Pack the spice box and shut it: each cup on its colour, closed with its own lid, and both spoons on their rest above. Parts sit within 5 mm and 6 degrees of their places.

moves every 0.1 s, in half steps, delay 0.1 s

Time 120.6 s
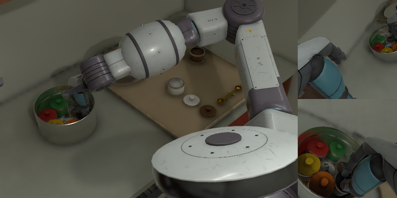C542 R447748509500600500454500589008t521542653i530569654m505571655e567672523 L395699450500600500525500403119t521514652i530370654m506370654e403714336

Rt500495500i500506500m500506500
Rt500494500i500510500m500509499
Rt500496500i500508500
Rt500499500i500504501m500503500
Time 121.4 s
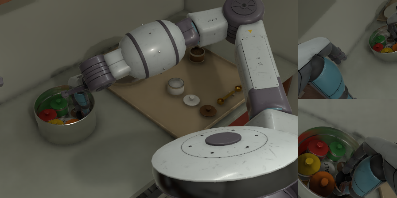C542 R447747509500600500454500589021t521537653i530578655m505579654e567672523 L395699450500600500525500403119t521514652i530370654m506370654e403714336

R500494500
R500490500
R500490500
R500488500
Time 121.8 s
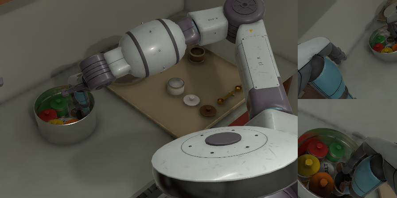C542 R447746509500600500454500589020t521537653i530578654m505578654e567671523 L395699450500600500525500403119t521514652i530370654m506370654e403714336

R500484500
R500480500
R500484500
hold
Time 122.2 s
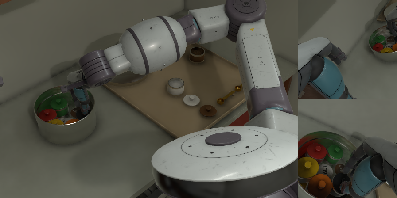C542 R447743509499600500454500589020t521537653i530578654m505578654e568670523 L395699450500600500525500403119t521514652i530370654m506370654e403714336

hold
hold
hold
R500492500t500498500i500503500m500502500
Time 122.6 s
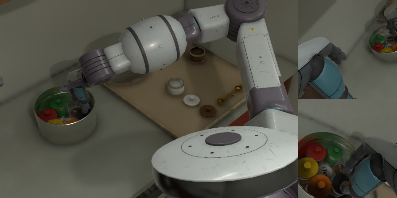C542 R447742509499600500454500589020t521537653i530578654m505578654e568670523 L395699450500600500525500403119t521514652i530370654m506370654e403714336

R500484500t500497500m500503500
R500470500i500503500
R502460500e504492496
R508446501
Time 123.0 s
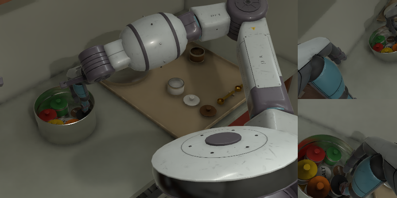C542 R447738509500600500454500589026t521535653i530581654m505581654e568669522 L395699450500600500525500403119t521514652i530370654m506370654e403714336

R520444502
R540456504500492500500
R564480507498482498500
R585498510498476498500
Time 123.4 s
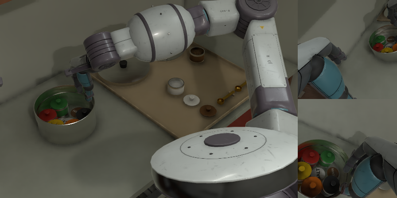C542 R452729509500600500451499587026t521534653i530581654m505581654e574667522 L395699450500600500525500403119t521514652i530370654m506370654e403714336

R599506513500474500500
R605510514500474500500
R605512514498474500500
R603512514498474500500
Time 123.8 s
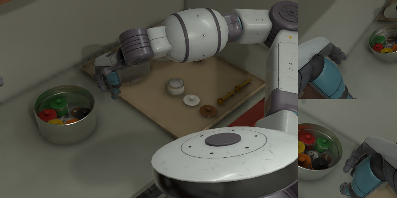C542 R472730512500600501436499577026t521534653i530581654m505581654e598677522 L395699450500600500525500403119t521514652i530370654m506370654e403714336

R603510516498474500500
R603510516500474498500
R603510514500474498500
R603510514498474500500e603600447
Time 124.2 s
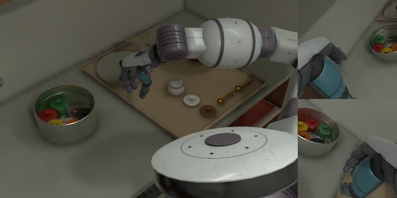C542 R493732515500600501423499564027t521534653i530581654m505581654e623696517 L395699450500600500525500403119t521514652i530370654m506370654e403714336

R605510514498474500500
R607510516498476498500
R603510516500476498500
R599512513498474498500
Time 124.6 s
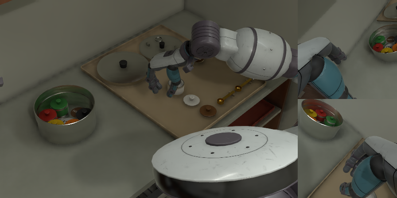C542 R514734518499600500413499549027t521534653i530581654m505581654e643717505 L395699450500600500525500403119t521514652i530370654m506370654e403714336

R597512511498474498500
R593508510498476498500
R589506512498478498500e538554444
R579508511498480498500
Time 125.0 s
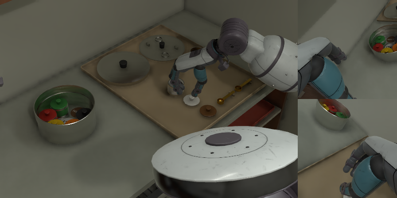C542 R533736520499600501406499533027t521534653i530581654m505581654e655734491 L395699450500600500525500403119t521514652i530370654m506370654e403714336

R569512510498480498500
R557518508498484498500
R547526509498488498500
R534538506
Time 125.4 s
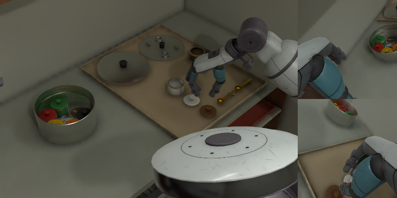C542 R547739522499600500402499521027t521534653i530581654m505581654e660743481 L395699450500600500525500403119t521514652i530370654m506370654e403714336

R522546502500498498500
R512548501
R504546500
R500540500
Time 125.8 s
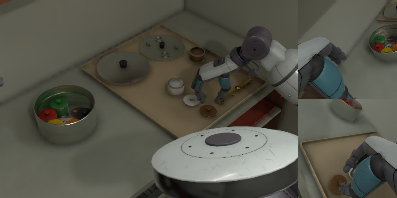C542 R551747522500600500402500519027t521534653i530581654m505581654e663748475 L395699450500600500525500403119t521514652i530370654m506370654e403714336

R500534500
R500528500
R498522500e507500491
R498516500
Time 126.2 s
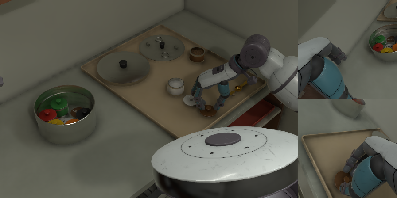C542 R551755522500600500402500519027t521534653i530581654m505581654e664751472 L395699450500600500525500403119t521514652i530370654m506370654e403714336

R500512500
hold
hold
R500500500
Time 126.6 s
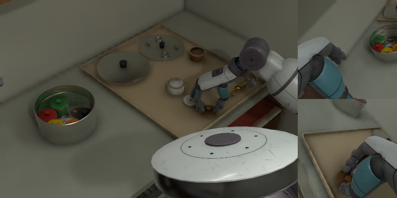C542 R551757522500600500402500519027t521534653i530581654m505581654e665751471 L395699450500600500525500403119t521514652i530370654m506370654e403714336

hold
hold
Rt500504500i500497500m500497500
Rt500506500i500496500m500495500
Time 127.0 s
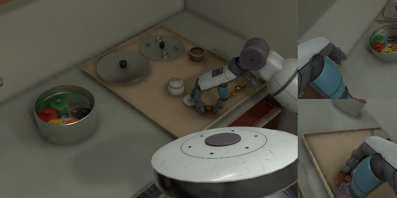C542 R551757522500600500402500519027t521534653i530581654m505581654e665751471 L395699450500600500525500403119t521514652i530370654m506370654e403714336

Ri500496500
Rt500505500i500496500m500495500
Rt500504500i500496500m500495500
Rt500504500i500496500m500498500
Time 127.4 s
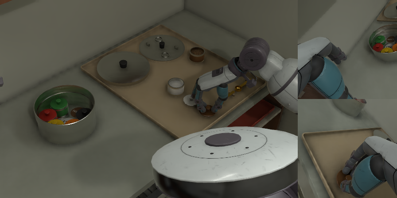C542 R551757522500600500402500519015t521541653i530576654m505576655e665751471 L395699450500600500525500403119t521514652i530370654m506370654e403714336

Rt500504500i500496500m500501500
Rt500505500i500496500
Rt500505500i500495500
Rt500500499i500495500
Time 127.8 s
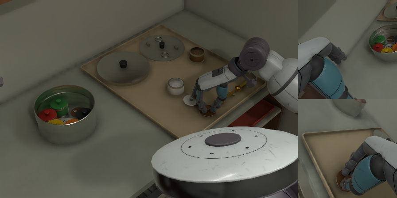C542 R551757522500600500402500519009t521545654i530572655m505576655e665751471 L395699450500600500525500403119t521514652i530370654m506370654e403714336

Rt500504498i500498499m501498499
Rt501508497i500496498m501496499
hold
hold
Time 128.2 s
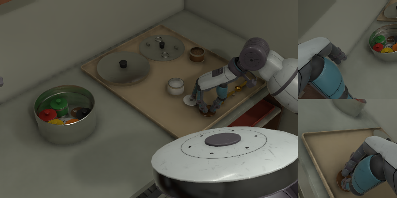C542 R551757522500600500402500519006t522546653i530569654m506575655e665751471 L395699450500600500525500403119t521514652i530370654m506370654e403714336

R500492500
R500484500t500507498m500496498
R500474500
R500466500
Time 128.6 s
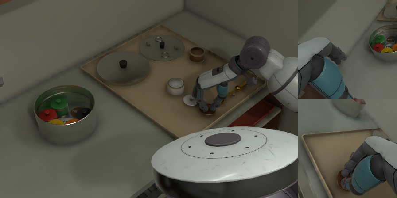C542 R551755522500600500402500519006t522546653i530569654m506575655e665750471 L395699450500600500525500403119t521514652i530370654m506370654e403714336

R500454502t500508498i499496499
R499446508
R501452530
R498464554t500509497i500496498m500495498
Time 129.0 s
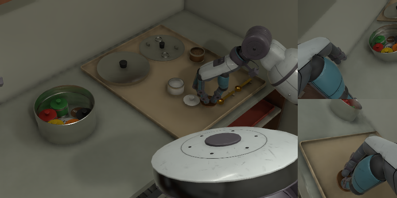C542 R551745523500600500402500519005t522547653i530569654m506575654e663748475 L395699450500600500525500403119t521514652i530370654m506370654e403714336

R495482576
R494496588t501510497i500495498
R495502594
R495502596e480464538
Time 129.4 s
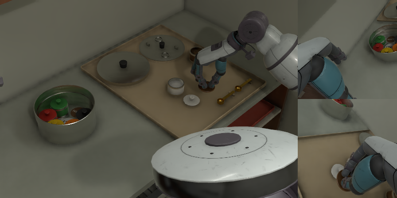C542 R550742537500600500402500519004t522547653i530568654m505575654e659742483 L395699450500600500525500403119t521514652i530370654m506370654e403714336

R497500598t500510497m501494498
R497500598
R497500598
R495502600
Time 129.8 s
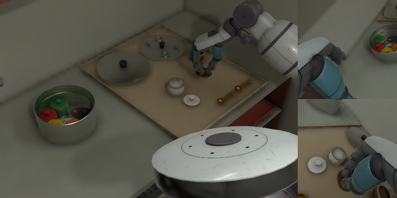C542 R549742559500600499402500519004t522547653i530568654m506575655e654735491 L395699450500600500525500403119t521514652i530370654m506370654e403714336

R497502600
R499502599
R499500595
R498500586
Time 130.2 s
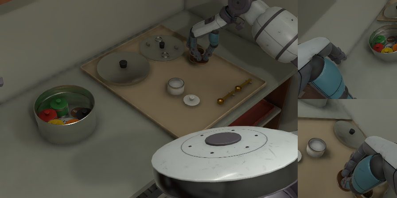C542 R548742579500600499402500519004t522547653i530568654m506575655e648726500 L395699450500600500525500403119t521514652i530370654m506370654e403714336

R495502576
R495504564
R496504550
R498504538
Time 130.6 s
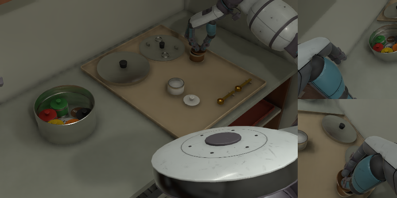C542 R548742593500600499402500519004t522547653i530568654m506575655e641718507 L395699450500600500525500403119t521514652i530370654m506370654e403714336

R499510524
R499512512
hold
hold
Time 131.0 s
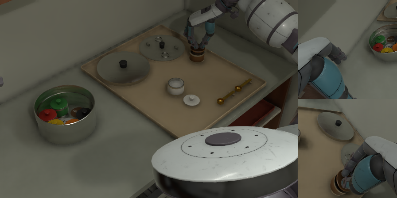C542 R547744598500600500402500519004t522547653i530568654m506575655e638714509 L395699450500600500525500403119t521514652i530370654m506370654e403714336

hold
R500502500
R500506502
R500508504
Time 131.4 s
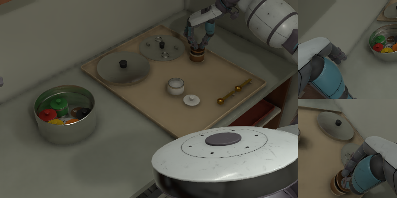C542 R547744598500600500402500519004t522547653i530568654m506575655e638714509 L395699450500600500525500403119t521514652i530370654m506370654e403714336

R500508502
R500508500
R500508500
R500508500i500497499
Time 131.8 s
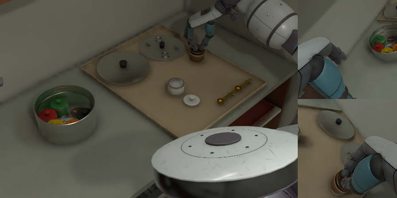C542 R547746598500600500402500519004t522547653i530568654m506575655e638715509 L395699450500600500525500403119t521514652i530370654m506370654e403714336

R500508500e502494500
R500508500
R500506500
R502506500
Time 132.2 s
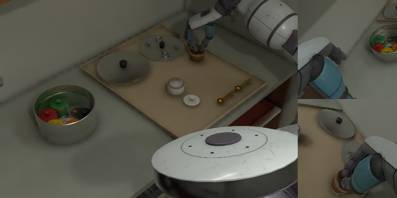C542 R547748598500600500402500519004t522547653i530568654m506575655e639714508 L395699450500600500525500403119t521514652i530370654m506370654e403714336

R502510500
R502512500
R502514502
R502514502
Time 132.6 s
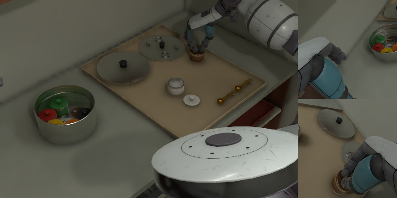C542 R547748598500600500402500519004t522548653i530568654m506575655e639714508 L395699450500600500525500403119t521514652i530370654m506370654e403714336

hold
hold
R502510500
R500506500
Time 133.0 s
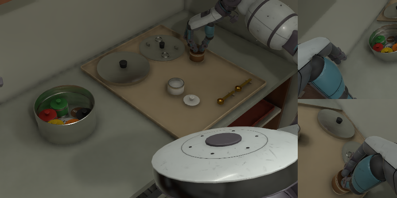C542 R547748598500600501402500519004t522548653i530568654m506575654e639714508 L395699450500600500525500403119t521514652i530370654m506370654e403714336

R500502500
R500498500
R500494500
R500490500t499510497m500493497
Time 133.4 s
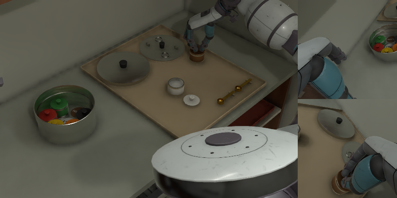C542 R547748598500600500402500519004t522548653i530568654m506575655e639714508 L395699450500600500525500403119t521514652i530370654m506370654e403714336

R500486500
R500484500
R500488500
hold
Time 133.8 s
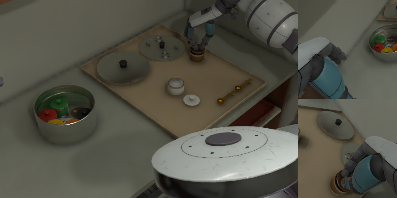C542 R547745598500600500402500519004t522548653i530568654m505575654e638714509 L395699450500600500525500403119t521514652i530370654m506370654e403714336

hold
hold
R498504498
R498510498
